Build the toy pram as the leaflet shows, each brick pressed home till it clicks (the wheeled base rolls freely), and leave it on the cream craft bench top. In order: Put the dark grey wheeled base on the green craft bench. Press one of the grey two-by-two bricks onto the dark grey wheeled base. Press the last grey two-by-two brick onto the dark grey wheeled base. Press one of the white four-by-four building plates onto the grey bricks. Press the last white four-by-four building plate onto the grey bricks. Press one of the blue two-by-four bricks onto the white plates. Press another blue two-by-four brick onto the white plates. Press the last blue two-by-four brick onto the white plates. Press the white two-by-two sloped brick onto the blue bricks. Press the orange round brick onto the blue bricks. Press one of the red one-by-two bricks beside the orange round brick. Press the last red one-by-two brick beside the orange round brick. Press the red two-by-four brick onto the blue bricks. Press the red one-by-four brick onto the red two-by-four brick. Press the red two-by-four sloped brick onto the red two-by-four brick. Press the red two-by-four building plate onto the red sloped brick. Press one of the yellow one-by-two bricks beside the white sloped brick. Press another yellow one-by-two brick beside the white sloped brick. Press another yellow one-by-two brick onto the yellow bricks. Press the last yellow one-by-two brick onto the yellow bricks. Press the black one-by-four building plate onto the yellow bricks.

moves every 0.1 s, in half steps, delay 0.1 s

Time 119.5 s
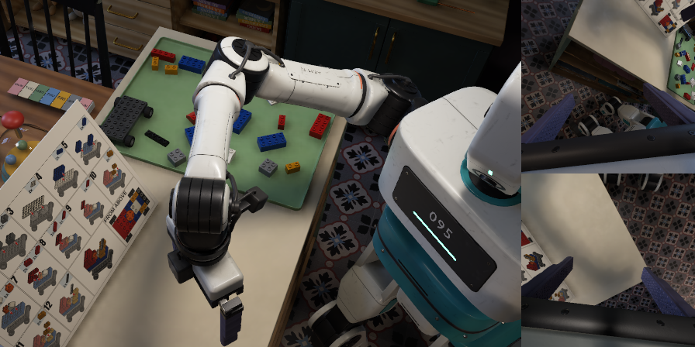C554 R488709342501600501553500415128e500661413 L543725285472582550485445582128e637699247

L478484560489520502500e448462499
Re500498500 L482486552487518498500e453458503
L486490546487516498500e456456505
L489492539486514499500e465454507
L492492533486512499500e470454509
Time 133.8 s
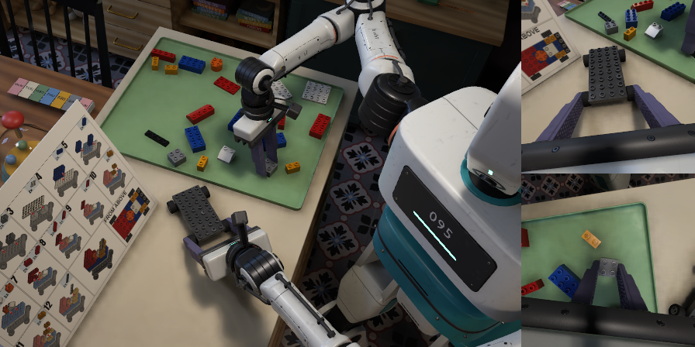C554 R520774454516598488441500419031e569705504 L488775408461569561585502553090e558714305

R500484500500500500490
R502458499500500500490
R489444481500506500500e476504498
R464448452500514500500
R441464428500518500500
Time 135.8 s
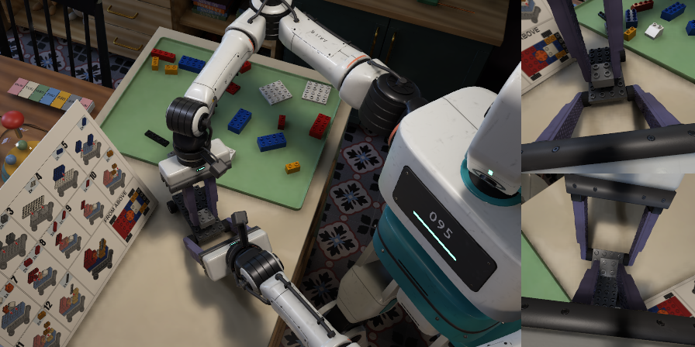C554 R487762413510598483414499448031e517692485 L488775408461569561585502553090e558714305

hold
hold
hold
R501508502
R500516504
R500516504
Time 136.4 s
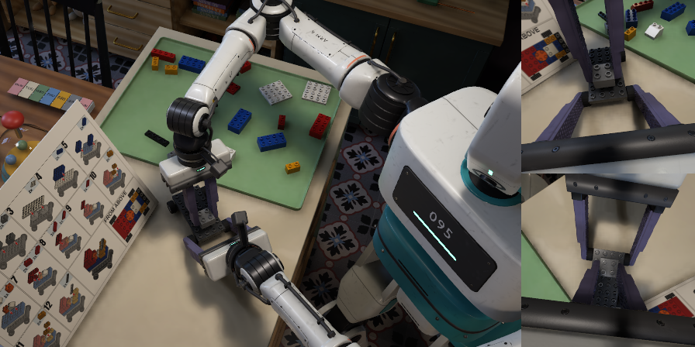C554 R487763413510598483415500448031e517692485 L488775408461569561585502553090e558714305

R499512503500502500500
hold
R500504500
R498502501
R498500504
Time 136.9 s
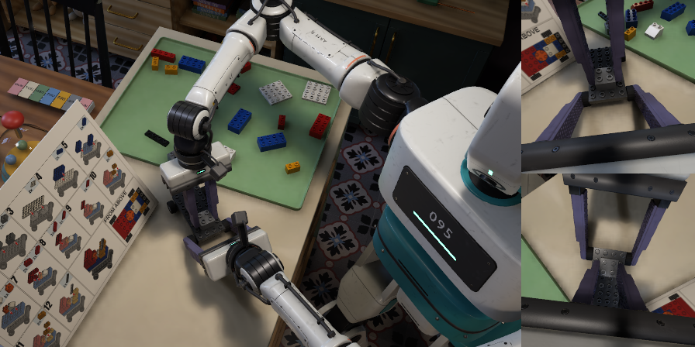C554 R487766413510598483414499449031e517692486 L488775408461569561585502553090e558714305

R496500500
R498500497
R500500496
R503500498
R505500501
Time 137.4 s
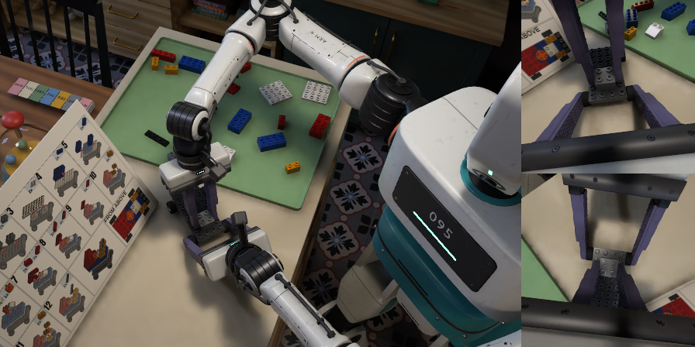C554 R487766413510598483414500449031e517692485 L488775408461569561585502553090e558714305

R504502502
R499502503
R498500504
R497500502
R499502498
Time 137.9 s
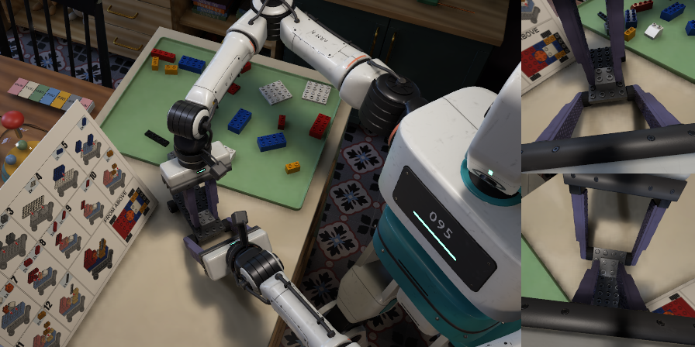C554 R487766414510598482414500449031e518692486 L488775408461569561585502553090e558714305

R500506500
R500510500
R501514502
R501516502
R501514502
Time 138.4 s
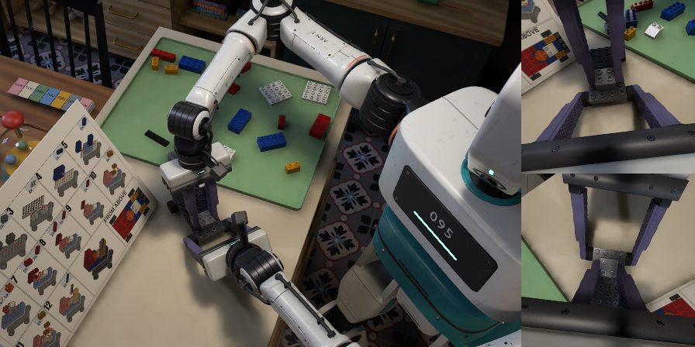C554 R487767414510598482414499449031e518692486 L488775408461569561585502553090e558714305

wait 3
R501504502
R500498500e499492498
hold
R500498500
hold
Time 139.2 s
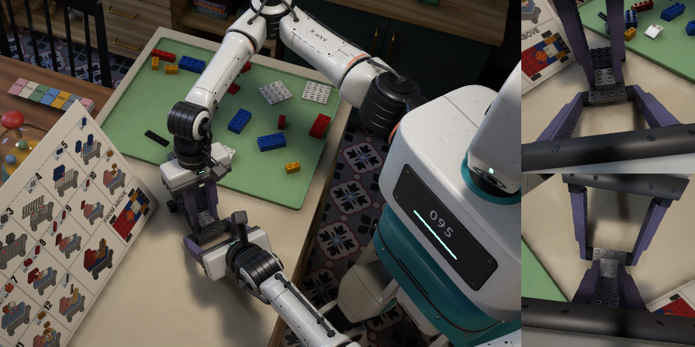C554 R487766414510598482414499449031e517691486 L488775408461569561585502553090e558713305

hold
R500498500500500500516
hold
hold
hold
hold
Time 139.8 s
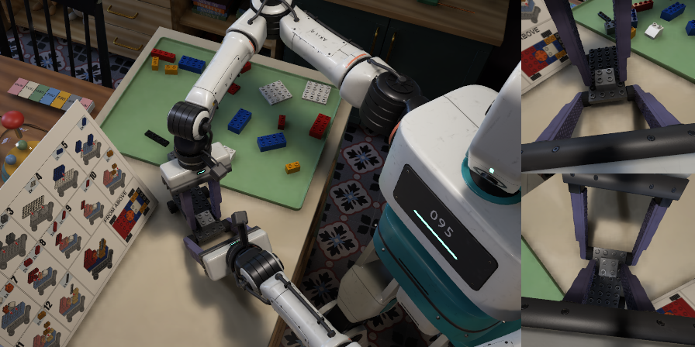C554 R487766414510598482414499449047e517691486 L488775408461569561585502553090e558713305

hold
R500486500
R498462501
R494448517501498502500
R484452547505494504500
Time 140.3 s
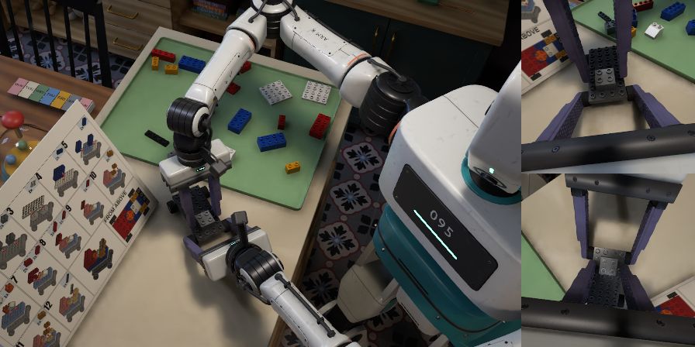C554 R486762414510598482414499449047e518691486 L488775408461569561585502553090e558713305

R472470575508492505500
R465492589510490505500
R463510597510490505500e531518521
R463518597510490505500e531518521
R463520597511490507500e527514519
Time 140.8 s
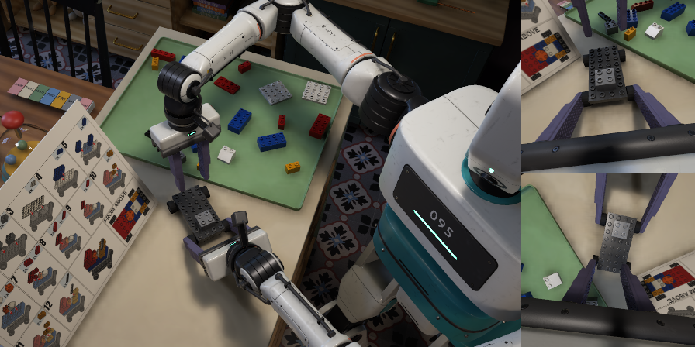C554 R479756433506599489418499442047e526693492 L488775408461569561585502553090e558714305

R461518598511488507500e524508513
R465518589510490505500e520508509
R469514570508494505500e515506505
R480508545507496503500e508502502
R491502520504498502500e503502501
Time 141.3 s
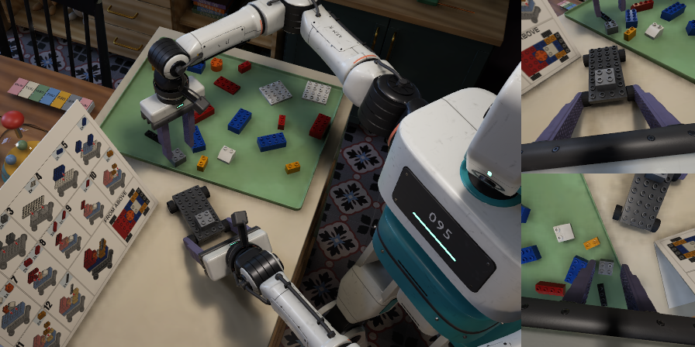C554 R469761458502600498424500435047e532696496 L488775408461569561585502553090e558714305

hold
hold
hold
hold
hold
R501500497
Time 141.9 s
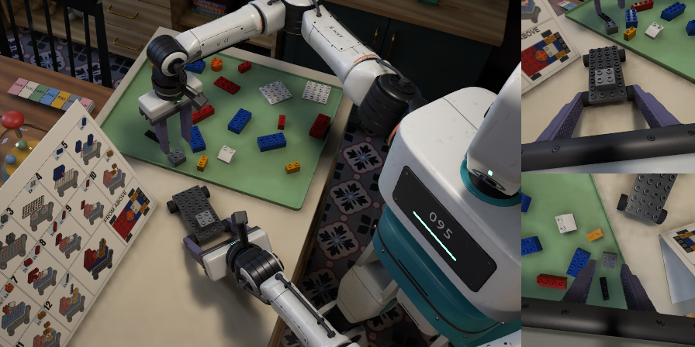C554 R468761460501600499424500434047e532696496 L488775408461569561585502553090e558714305

hold
hold
hold
R497524499
R497548499500498500500
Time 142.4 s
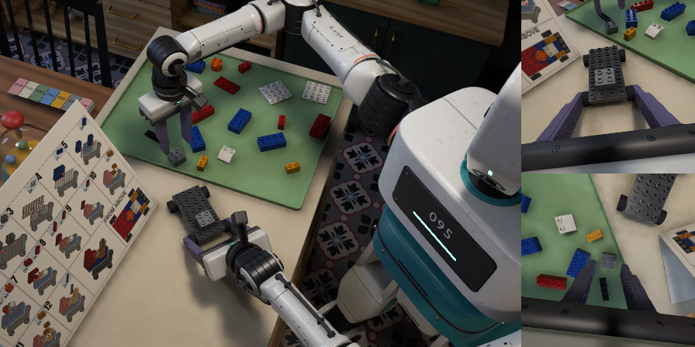C554 R468761460501600499424500435047e532696496 L488775408461569561585502553090e558714305

R497552499
R499542498
R499524498
hold
hold
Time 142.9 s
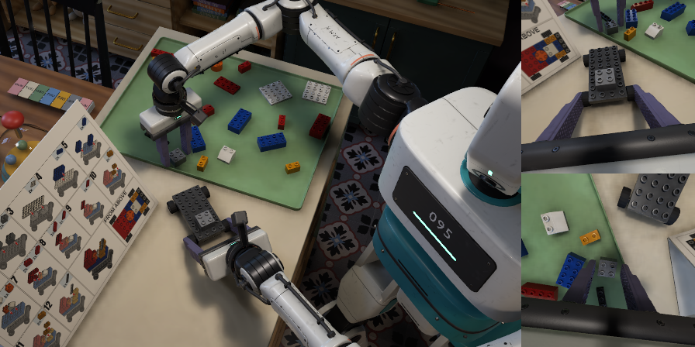C554 R468772459501600499425500434047e530696495 L488775408461569561585502553090e558714305

hold
R500498500500500500460
R500500500500500500460
R500500500500500500460
hold
R500500500500500500460
R500500500500500500490
R500488500500500500490
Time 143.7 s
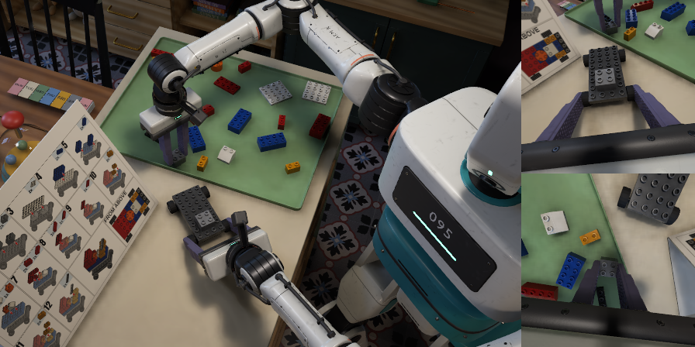C554 R468772459501600499425500434031e530696495 L488775408461569561585502553090e558714305

R501466502500500500490
R506450487500502500500
R515448459500508500500
R523462433500512500500
R530482417499512498500
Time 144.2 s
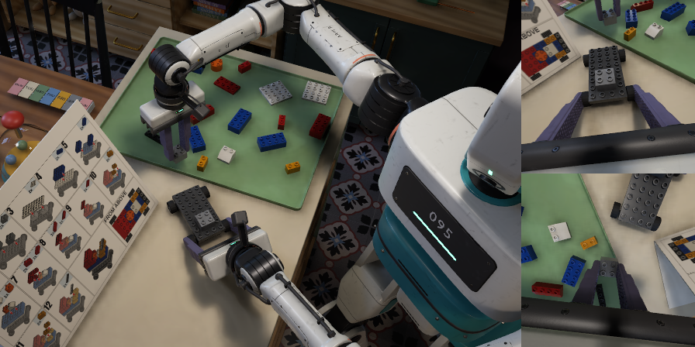C554 R470762454500600499422500437031e531696495 L488775408461569561585502553090e558714305

R533496411499514498500
R533502411499514498500
R529502420500512500500
R521502434498510501500
R514502457497506499500e483490482
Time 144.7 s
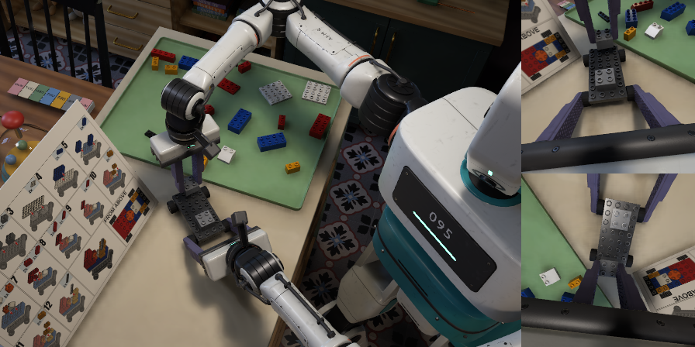C554 R478761430500600500415500447031e522693489 L488775408461569561585502553090e558714305

R508502481e493492492
Re501496497
hold
hold
hold
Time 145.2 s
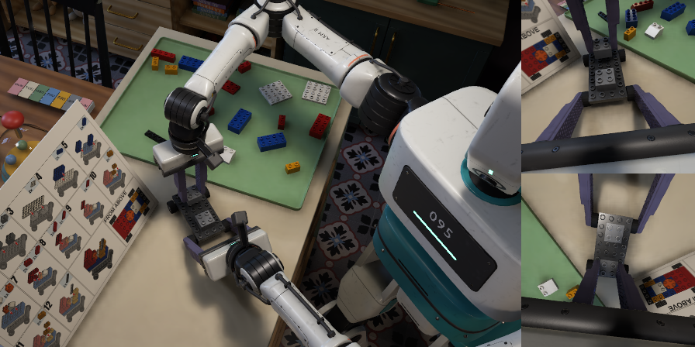C554 R480761427501600499414500448031e519691487 L488775408461569561585502553090e558714305

R497508502500502500500
R495516503
R497516502
R500510500
hold
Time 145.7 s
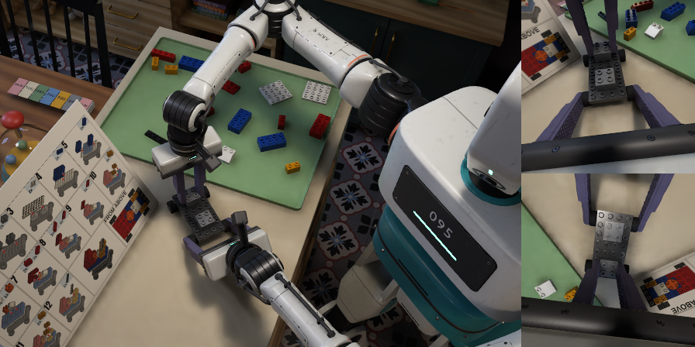C554 R479764427501600499414500449031e519692487 L488775408461569561585502553090e558714305

R500502500
R498502501
R497502502
R496502500
R495502496
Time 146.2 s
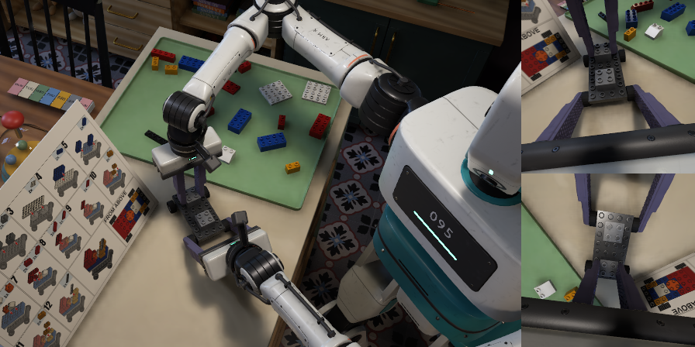C554 R479764427501600498414500449031e519692487 L488775408461569561585502553090e558714305

R497502495 L500500500500500500500
R501502497
R503502501
R502504503
R500504504
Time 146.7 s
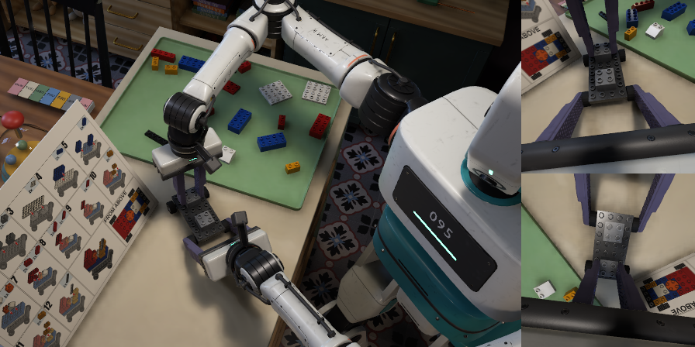C554 R479764427500600499414500449031e519692487 L488775408461569561585502553090e558714305

R498504504
R498506501
hold
R500510500
R500514500
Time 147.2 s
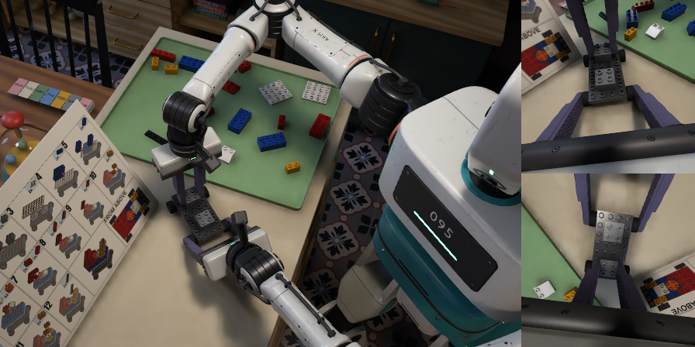C554 R479764427501600498414500449031e519692487 L488775408460569561585502553090e558714305

R501516502
R501514502
R502516503
hold
hold
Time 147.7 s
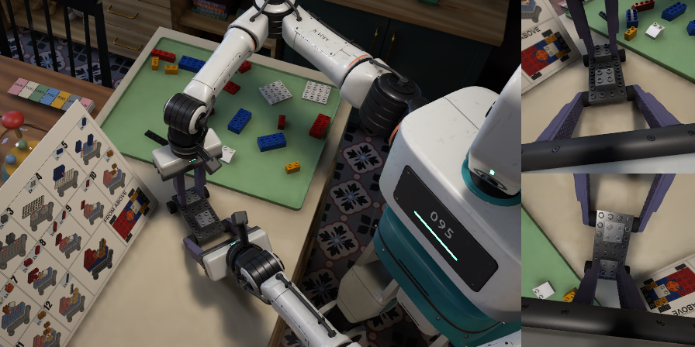C554 R479765427500600498414500449031e519692487 L488775408460569561584502553090e558714305

R501514502
R501508502
R500502500
R500500500
hold
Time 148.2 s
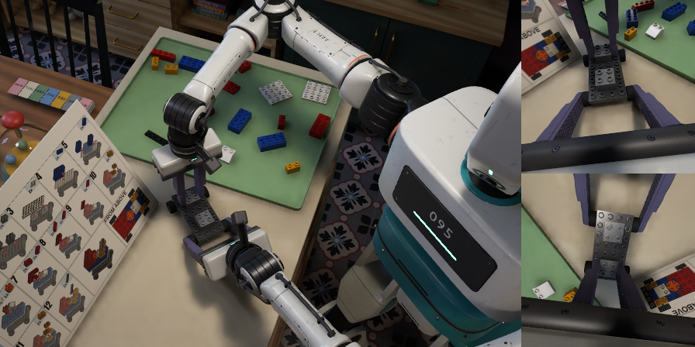C554 R479765427500600499414500449031e519692487 L488775408460569561585502553090e558714305

hold
hold
R500500500500500500540
R500500500500500500540
R500500500500500500540
R500500500500500500540
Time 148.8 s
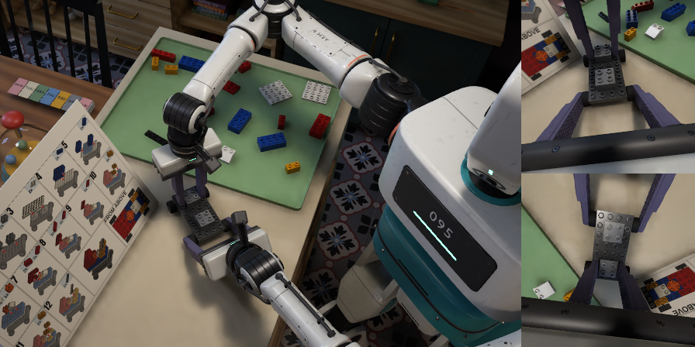C554 R479765427501600498414500449036e519692487 L488775408461569561585501553090e558714305

R500500500500500500522
hold
hold
hold
R500486500
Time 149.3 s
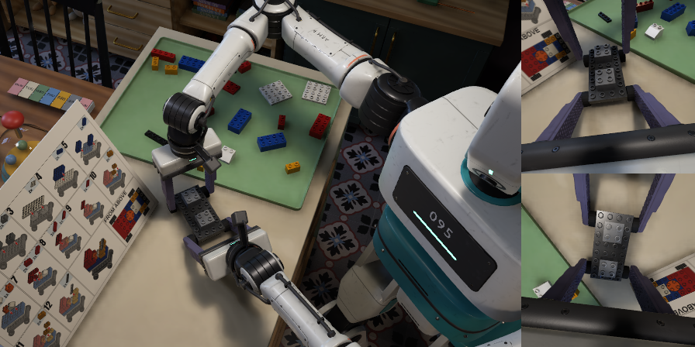C554 R479765427501600498414500449080e519692487 L488775408461569561585502553090e558714305

R501458497
R511444514
R527450549
R540470579
R548492592e589538552 L500500500
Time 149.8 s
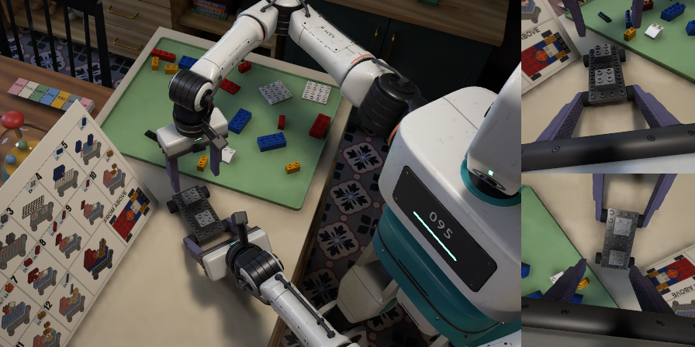C554 R481755431500600498414499449080e524692491 L488775408461569561585501553090e558714305

R552506595e594548544
R552510595e599548536
R553512596502502499500
R553514596e610516525
R555516595e608490517
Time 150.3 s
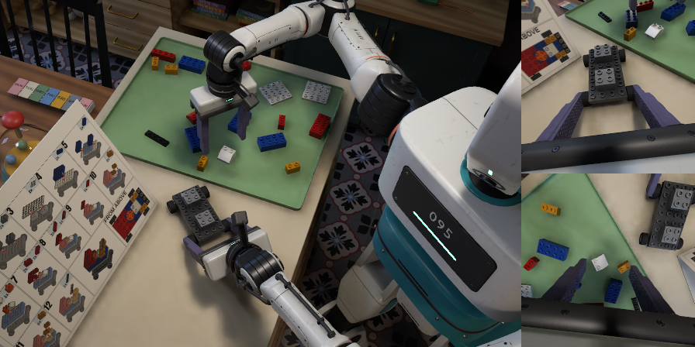C554 R495755457500600498414499449080e551704502 L488775408461569561585502553090e558714305

R554516598
R552514599e600488500
R550514598e597480495
R551514597e584484489
R550512596e575496485
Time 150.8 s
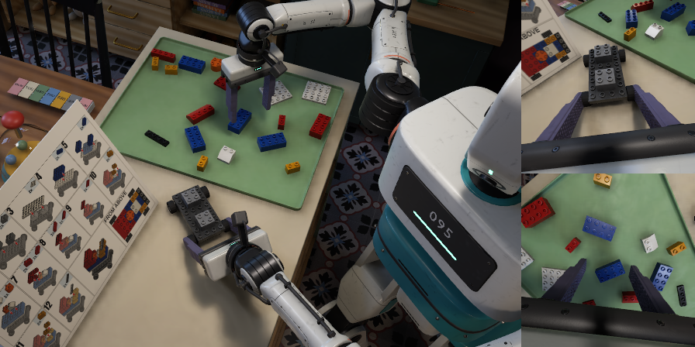C554 R511760486500600498414499450080e580701504 L488775408461569561585502553090e558714305

R549512594502502499500e562502484
R551512593e557502482
R545512578e546476487
R528508551e525426495 Le500500500
R517506532e502376496
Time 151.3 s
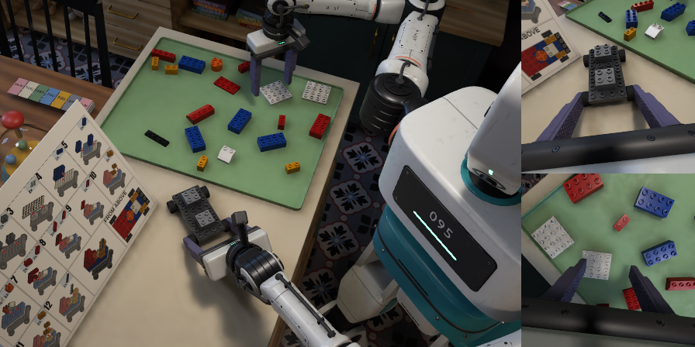C554 R524763510501600498413499450080e597699500 L488775408461569561585502553090e558714305

R516504527e485362490
R511502522e484402489
R504500511e491460493
hold
hold
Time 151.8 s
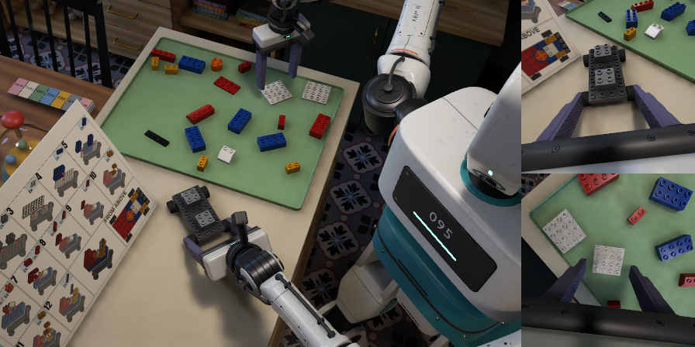C554 R527764515501600499413500450080e595674498 L488775408461569561585502553090e558714305

R499504498
R501524497
R501544497500498500500
R501550497
R500542500
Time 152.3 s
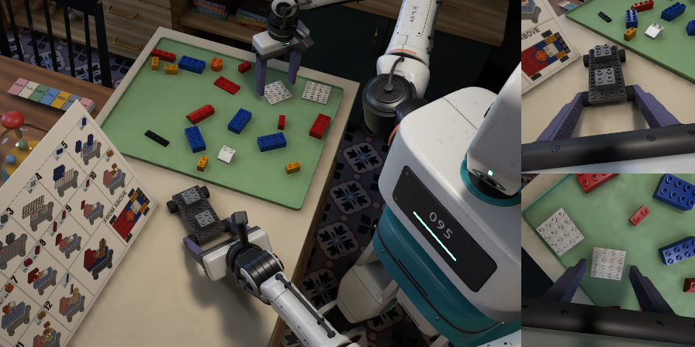C554 R527769515501600499413500450080e594675499 L488775408461569561585502553090e558714305

R500524500
hold
hold
hold
hold
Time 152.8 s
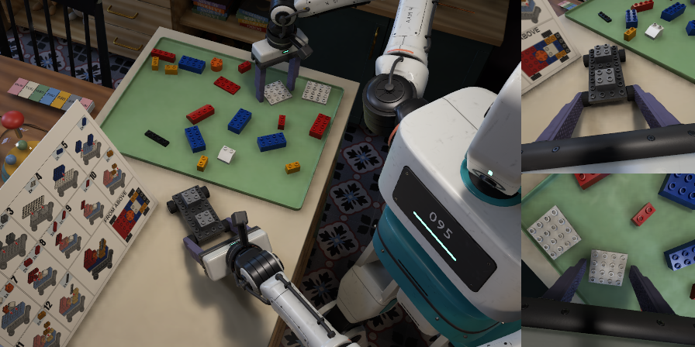C554 R527775514501600499414500450080e593677500 L488775408461569561585502553090e558714305

R500500500500500500460
R500500500500500500460
R500500500500500500460
hold
R500500500500500500460
R500500500500500500490
R500486500500500500490
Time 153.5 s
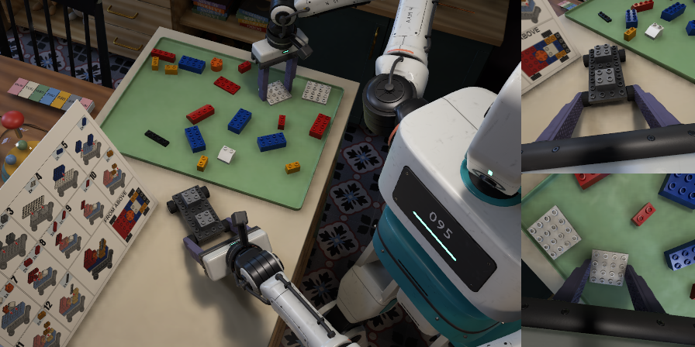C554 R527775514501600499414500450063e593677500 L488775408461569561585502553090e558714305

R500460500500500500490e515490493
R493444481e514484492
R481444449
R472458421
R465474407
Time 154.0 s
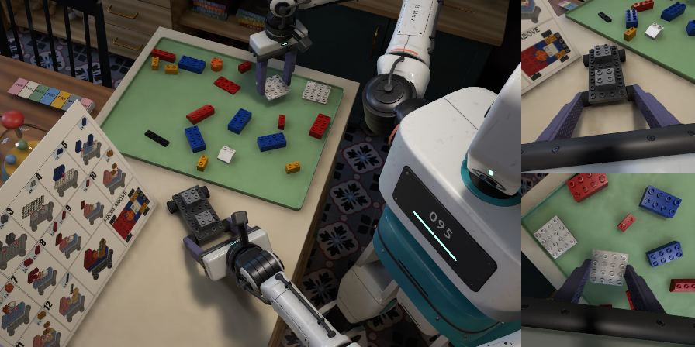C554 R525764509500600499414500450063e594674498 L488775408461569561585502553090e558714305

R462486402
R459494401e451504515
R460498398
R461498400
R464498400
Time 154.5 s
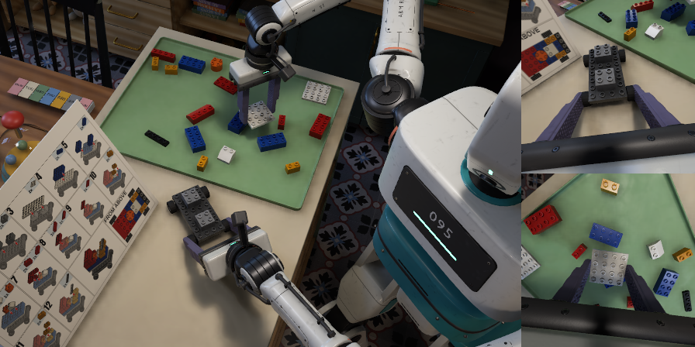C554 R514760480501600499414501450063e581672501 L488775408461569561585502553090e558714305

R461498400
R461498400e405532505
R461498400
R458496399
R457496400
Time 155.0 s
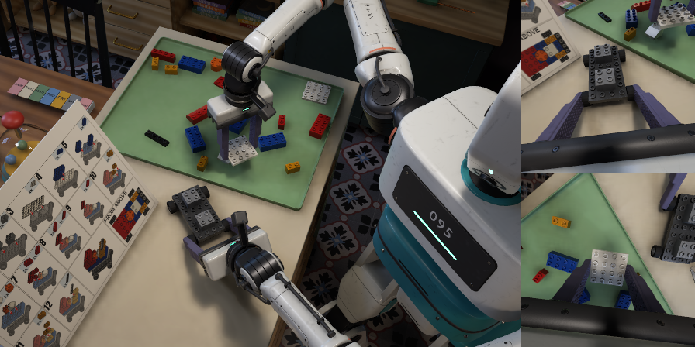C554 R504759455501600499414500450063e556678503 L488775408461569561585502553090e558714305

R458496402498498501500
R459496401
R462498402
R462498402
R464500412
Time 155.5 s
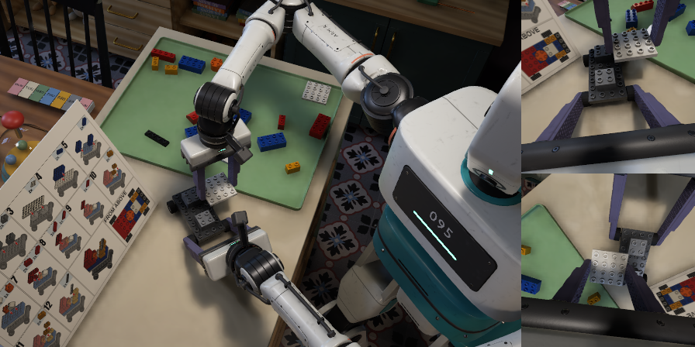C554 R492758426501600499414500449063e526693492 L488775408461569561585502553090e558714305

R472502430
R483500456
R491500482
R498500497
hold
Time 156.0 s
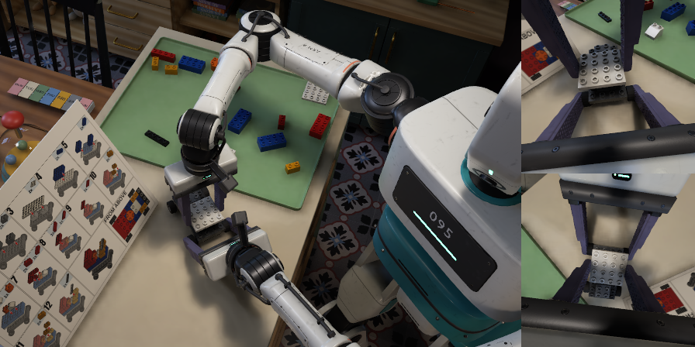C554 R486759412501600499414500449063e512701480 L488775408461569561585502553090e558714305

hold
hold
hold
R504510500
R508518498
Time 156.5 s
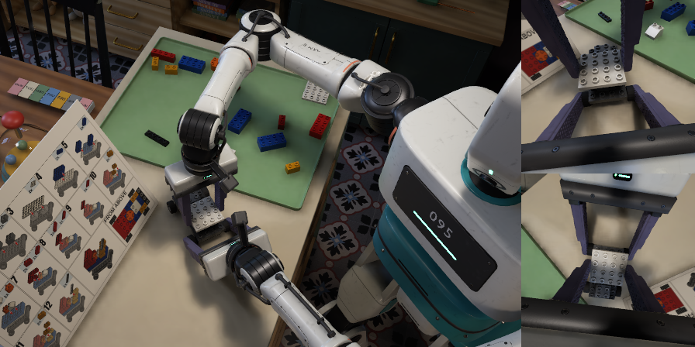C554 R486759413501600498414500449063e512701480 L488775408461569561585502553090e558714305

R506516499500498500500
R502510499
R500506500
R498504501
hold
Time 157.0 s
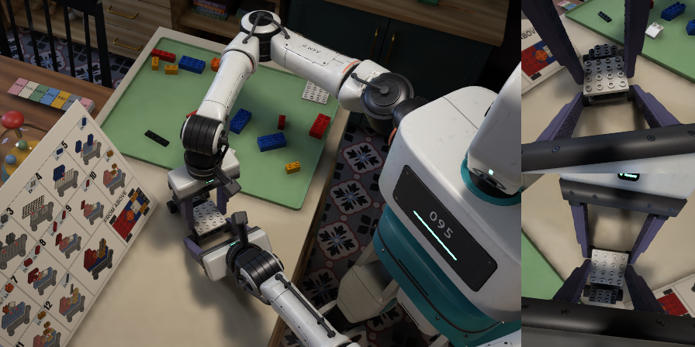C554 R488762412501600498415500448063e512702480 L488775408461569561585502553090e558714305

R498504504
R497504502
R499504498
R502506496
R504506495
R506506499
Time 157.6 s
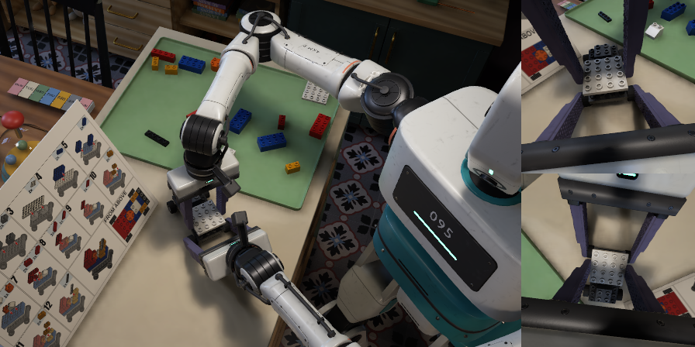C554 R487762412500600499414500448063e512702480 L488775408461569561585502553090e558714305

R507506503
R501506506
R499506505
R498508504
R500510500
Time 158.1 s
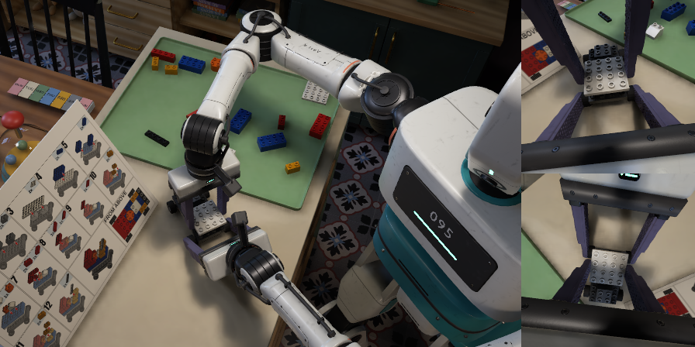C554 R488762412500600498415499448063e513702480 L488775408461569561585502553090e558714305

R500512500
R500518500
R502522499
R503524501
R503526501
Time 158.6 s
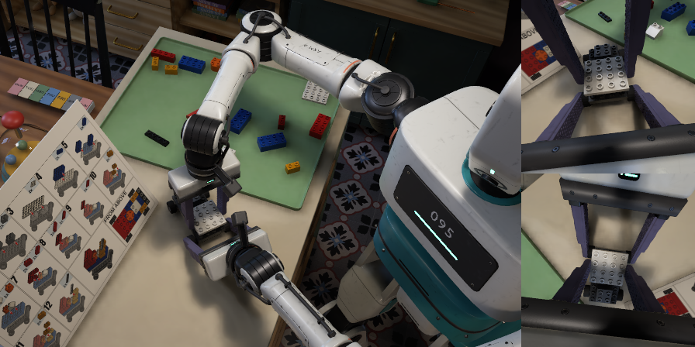C554 R488762412500600499415499448063e512702480 L488775408461569561585502553090e558714305

hold
hold
R503524501
R500516500
R500510500
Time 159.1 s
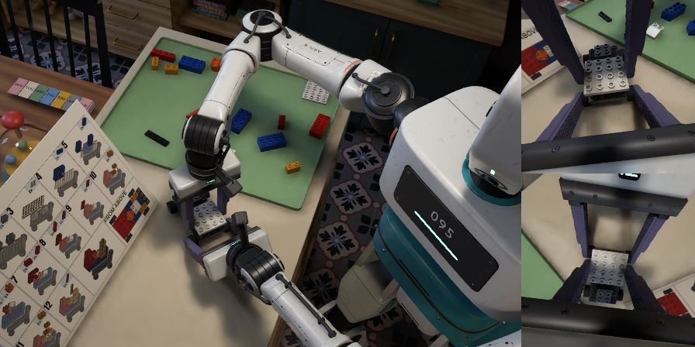C554 R488762412500600498415499448063e513702480 L488775408460569561585502553090e558714305

hold
hold
R500504500
R499500498
hold
